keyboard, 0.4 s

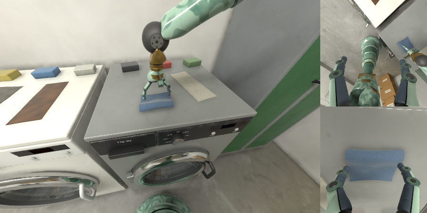R -11 229 303, 0 100 0, -96 0 -28, 79, tips 0 -46 96, 0 45 97. L -248 -123 130, 0 100 0, 57 0 82, 83, tips 0 50 96, 0 -49 97. Head -55 43. Camera 284, 0 68 73, 100 0 0

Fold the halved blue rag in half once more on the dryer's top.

R> d1 s4 e6
